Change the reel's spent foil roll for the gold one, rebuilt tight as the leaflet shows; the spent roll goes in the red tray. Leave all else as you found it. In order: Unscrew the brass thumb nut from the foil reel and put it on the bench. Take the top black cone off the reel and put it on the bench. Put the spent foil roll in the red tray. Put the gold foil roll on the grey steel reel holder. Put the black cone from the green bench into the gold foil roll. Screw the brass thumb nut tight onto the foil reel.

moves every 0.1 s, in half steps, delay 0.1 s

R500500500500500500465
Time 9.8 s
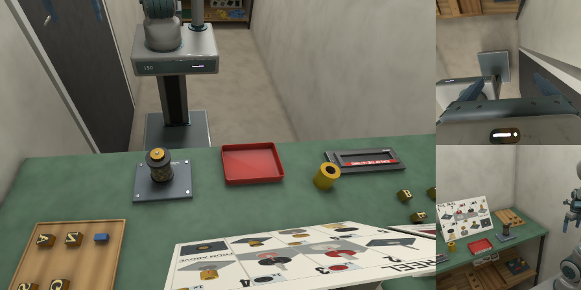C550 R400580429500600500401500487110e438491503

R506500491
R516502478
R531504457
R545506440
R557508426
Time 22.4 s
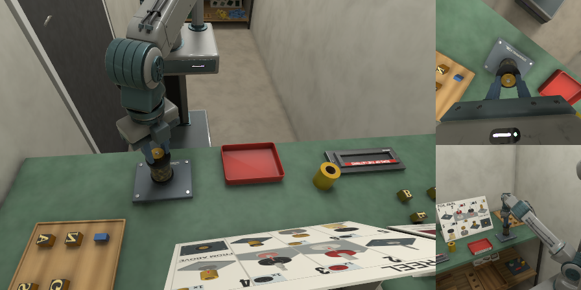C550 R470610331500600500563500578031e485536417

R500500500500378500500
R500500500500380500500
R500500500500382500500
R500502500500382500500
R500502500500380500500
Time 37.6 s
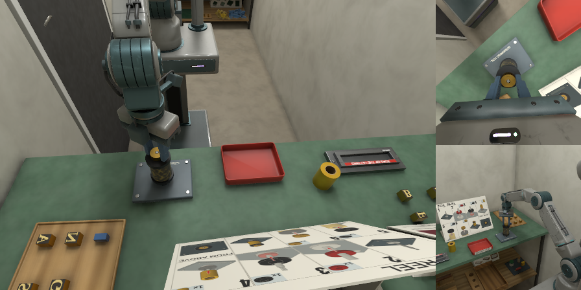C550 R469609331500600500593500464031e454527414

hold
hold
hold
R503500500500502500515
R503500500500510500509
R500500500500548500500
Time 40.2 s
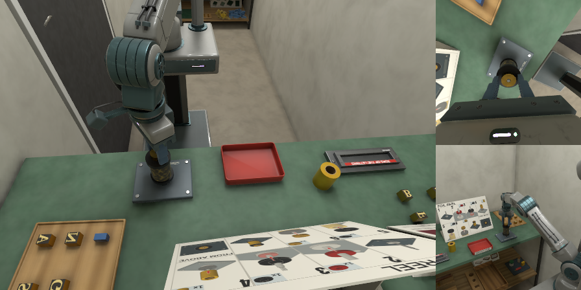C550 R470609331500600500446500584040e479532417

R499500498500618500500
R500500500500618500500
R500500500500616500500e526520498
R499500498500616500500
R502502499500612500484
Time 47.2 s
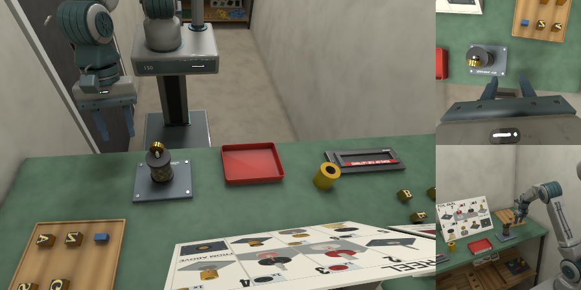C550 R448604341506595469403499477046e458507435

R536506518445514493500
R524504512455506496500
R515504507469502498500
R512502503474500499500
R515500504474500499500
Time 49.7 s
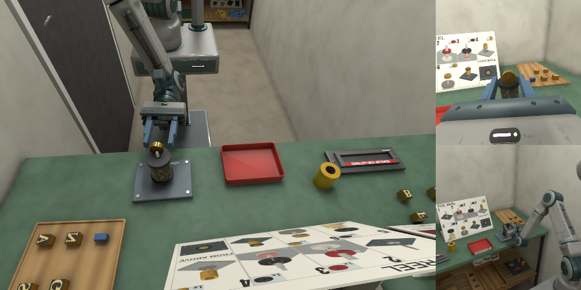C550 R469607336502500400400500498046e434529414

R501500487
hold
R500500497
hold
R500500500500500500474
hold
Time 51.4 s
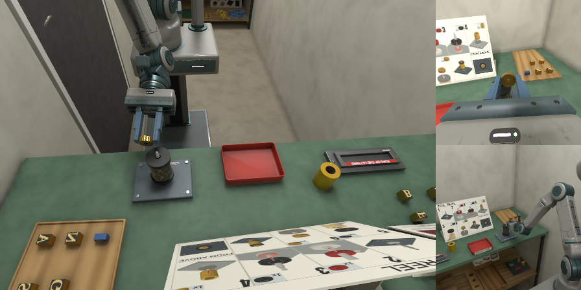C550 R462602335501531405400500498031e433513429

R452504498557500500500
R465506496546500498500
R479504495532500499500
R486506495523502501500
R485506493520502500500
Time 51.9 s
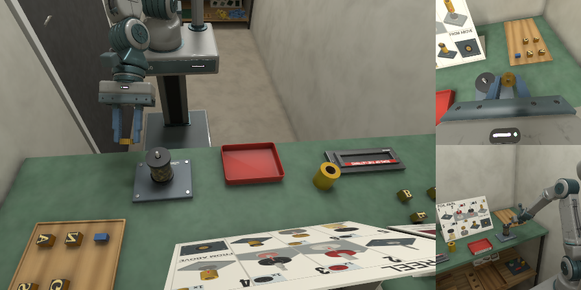C550 R453603334501565424400500499031e439504441

R485510493519500499500
R484506492519500499500
R480506490523502501500e600518481
R481504484527502500500e599528472
R478508484530502500500
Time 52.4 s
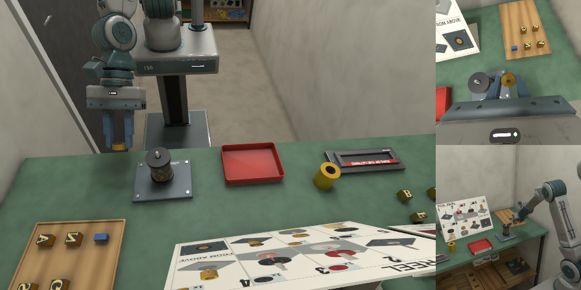C550 R449605331501580440400501500031e461507437

R468516484536504501500
R465526479546504501500
R467538472553502501500
R467556462556502498500
R470570460553504498500
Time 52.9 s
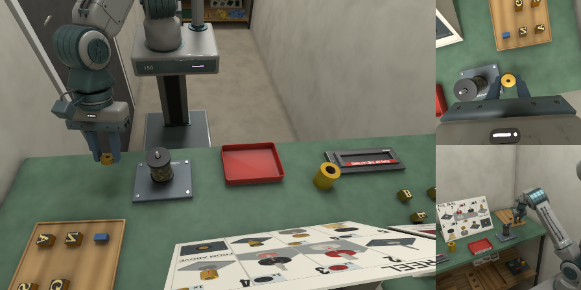C550 R441612325500597476400500502031e467526417

R479586465543502498500
R489594476532502499500
R495584486516500498500
R500568493504500499500
R502546499
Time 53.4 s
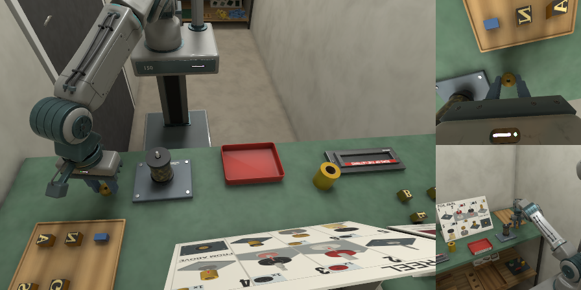C550 R438634319500600500400500504031e459552401

R501530502
R500518500
R498510501
hold
hold
R500500500
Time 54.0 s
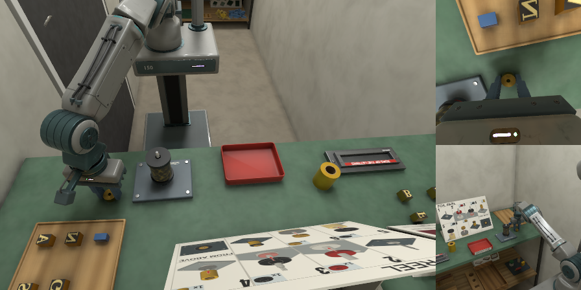C550 R438638319500600500400500504031e460553401

hold
hold
hold
R500500500500500500517
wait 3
R500494500
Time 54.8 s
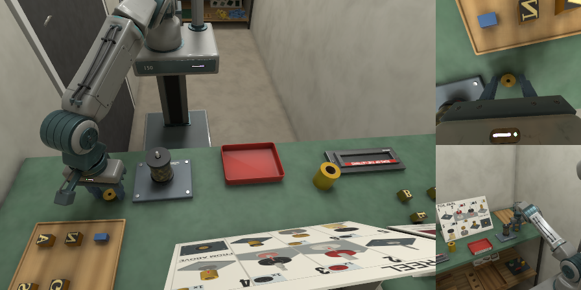C550 R438638319500600500400500504048e460553400

R498480501
R497456502
R497428502
R499404498
R503394500
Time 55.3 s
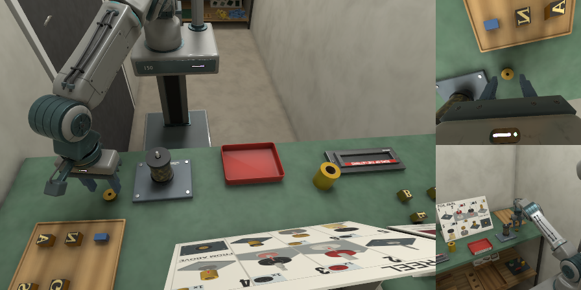C550 R438627319500600500400500504048e459549402

R515394504502500499528
R538406512
R564426520
R588454532
R599476536e570460541
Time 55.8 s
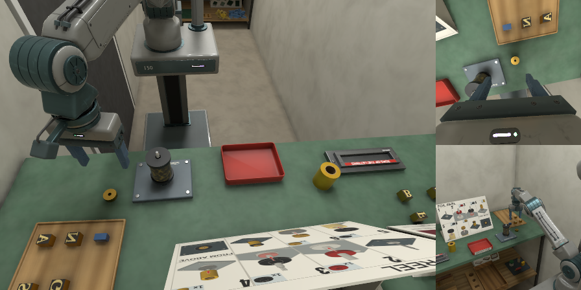C550 R449603323501600500400501504076e464536409

R600492538e568466539
R588502532
R563512525
R541526515
R520542507500500500500
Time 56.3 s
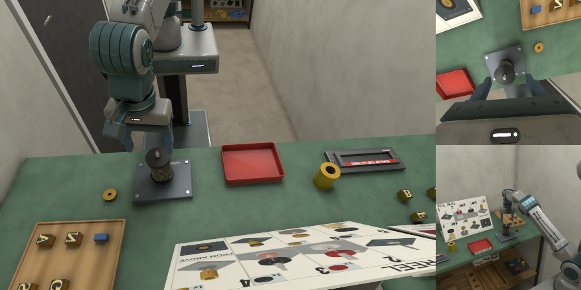C550 R468604330500600500400500504076e476531416

R508550501
R501542502
R500528500
R500514500
R500506500
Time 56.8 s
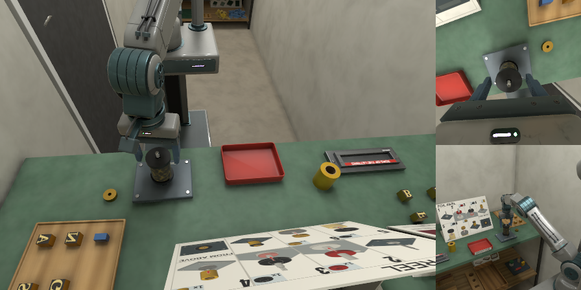C550 R470613331500600500400500504076e478533416

hold
hold
R500500500500500500474
R500500500
hold
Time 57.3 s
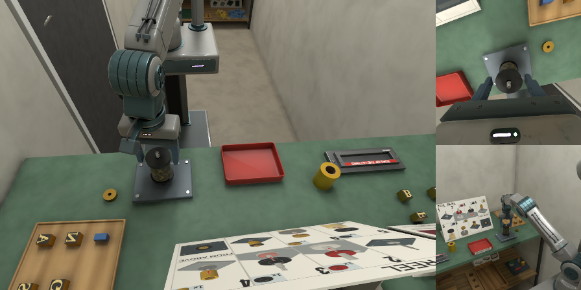C550 R470614331500600500400500504056e478533415

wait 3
R501480502
R500460503
R501436502
R497426500
R479436498
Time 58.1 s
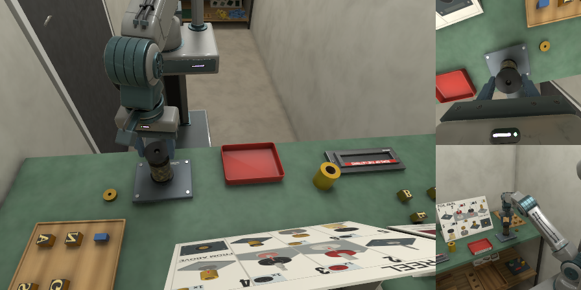C550 R470607331500600500400500504056e477531417

R453456500
R424480504e472490499
R400492506
R389498507
R386500507
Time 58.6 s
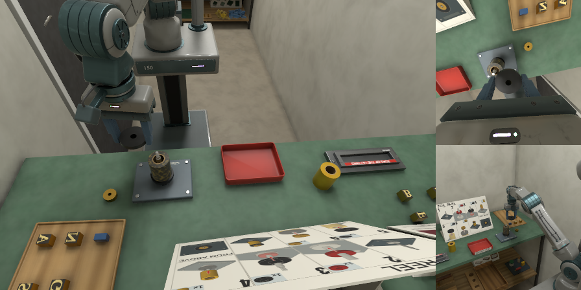C550 R456597331500600500400500504056e471527417

R388506506
R395516505
R406540504
R422566505
R451588504e488530477
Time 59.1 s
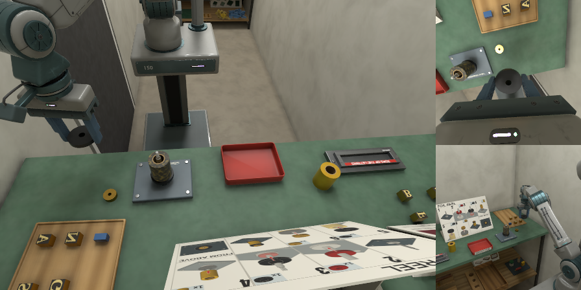C550 R427603333501600500400501504056e456529413

R475598503
R494606502
R496602501
R497584500
R502564499
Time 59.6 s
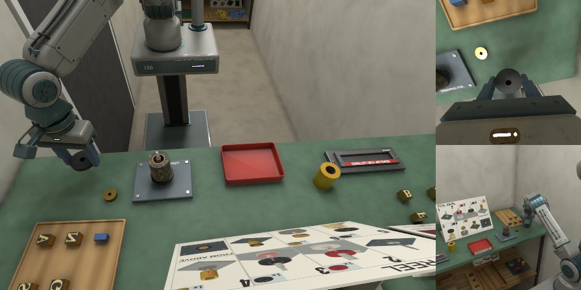C550 R422628333500600500400500504056e455538407

R504542499
R503526498
R502514499
R502508499
hold
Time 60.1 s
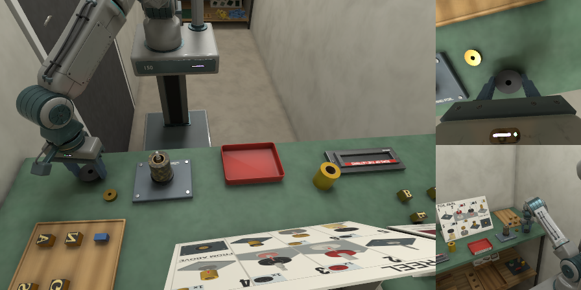C550 R422636333500600500400500504056e456541406

hold
R500500500
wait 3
R500500500500500500520
hold
hold
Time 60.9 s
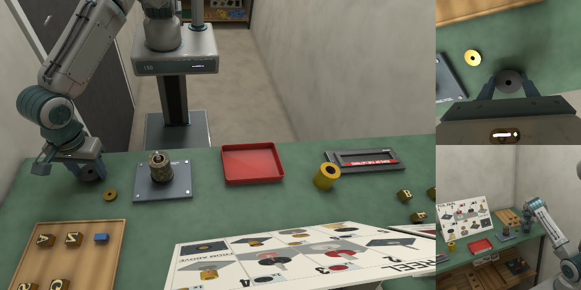C550 R422636333500600500400500504056e455541406

hold
R500494500
R500478500
R500454500
R502424499
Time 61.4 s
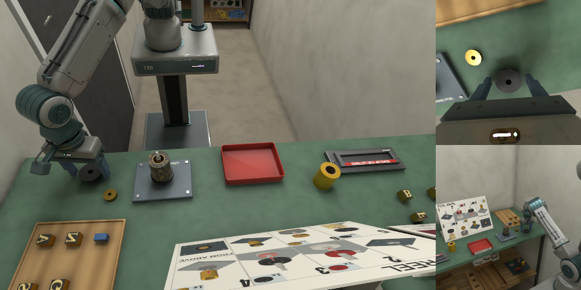C550 R422635333500600500400500504076e456540406

R507402500
R518390501
R536394501500500500496
R563412498
R589438496e545480521
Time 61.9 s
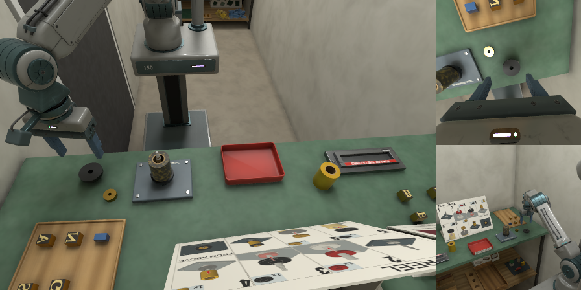C550 R427609333500600499400500504072e458528414

R609466497
R614486496
R614496496
R608500495
R599504496
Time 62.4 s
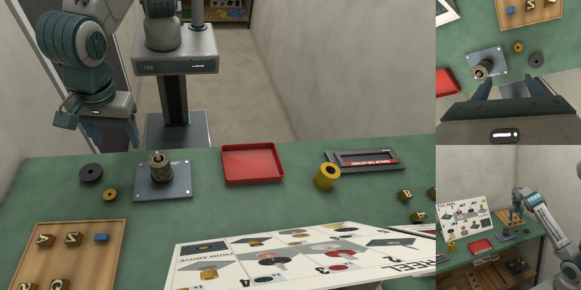C550 R455602332500600500400500504072e471527417

R580512498
R552530496
R528552497
R507568500e516524488
R500566500
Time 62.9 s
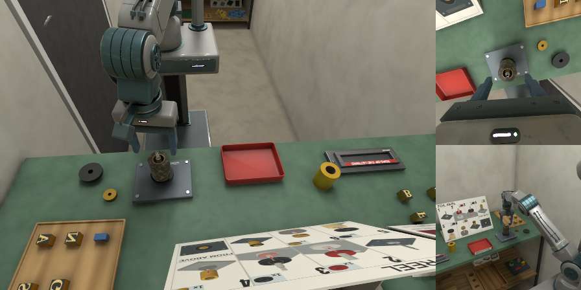C550 R470610331500600500400500504072e477531416

R500548500
R500530500
R500516500
R500510500
hold
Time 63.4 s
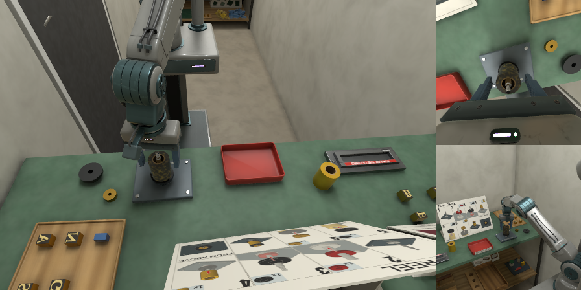C550 R470619331500600500400500504072e478534415

hold
R498498501500500500470
hold
hold
R500500500
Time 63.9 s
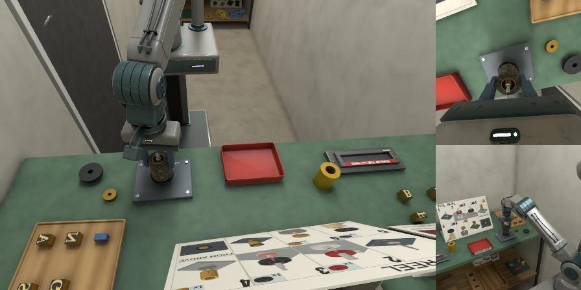C550 R470619331500600500400500504048e478534415

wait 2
R500482500
R500462500
R499432498
R497410500
R500398500
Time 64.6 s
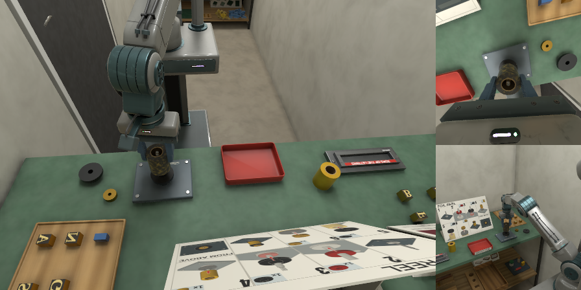C550 R470610331500600500400500504048e478532416

R504402502
R521424505
R540450508
R571476515e533498515
R594492520
